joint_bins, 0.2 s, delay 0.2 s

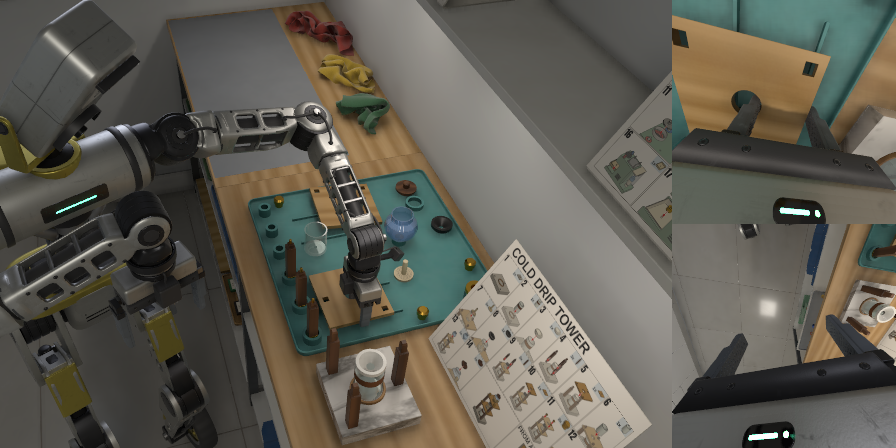R joints 105 11 -75 86 -76 109 -101, 403 4 361, 0 0 -100, 0 100 0, 110. L joints 42 77 -64 95 78 -70 -94, 374 448 23, 0 0 -100, 93 -36 0, 62. Torso joints 436. Base. Camera 1059 -234 1205, -54 48 -69, 63 77 4

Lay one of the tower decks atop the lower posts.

128 128 128 128 128 128 128 255 135 134 134 136 134 115 128 100 128 128 128 128
